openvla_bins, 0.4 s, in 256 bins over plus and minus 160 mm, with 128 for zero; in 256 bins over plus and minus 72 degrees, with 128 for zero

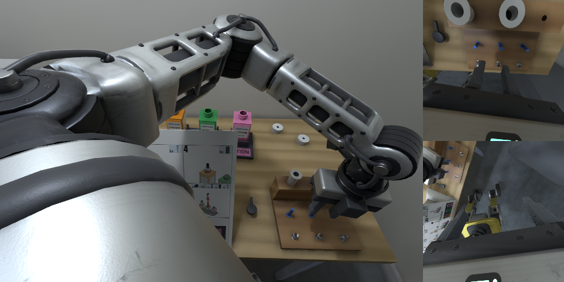R 291 133 55, 0 66 75, 62 59 -52, 110. L 250 154 428, -1 66 75, 98 16 -13, 32. Base. Head 52 49. Camera 533, 0 -66 -75

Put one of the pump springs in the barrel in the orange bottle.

128 128 128 128 128 128 255 139 170 141 128 128 127 75 128 128 128 128 128
